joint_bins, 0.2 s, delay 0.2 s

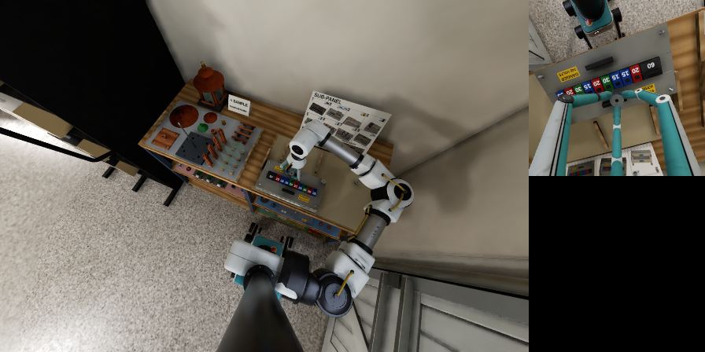R joints 96 25 -83 100 -88 98 -144, 467 11 148, 1 0 -100, 77 63 1, 20, tips 0 -17 198, 15 8 199, -14 9 198. Torso joints 309. Base. Camera 91 14 989, 35 14 -93, 36 -93 0

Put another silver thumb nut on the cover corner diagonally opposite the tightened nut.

128 106 127 124 128 128 107 8 128 128 128 128 128 128 128 128 128 128 128 128 128
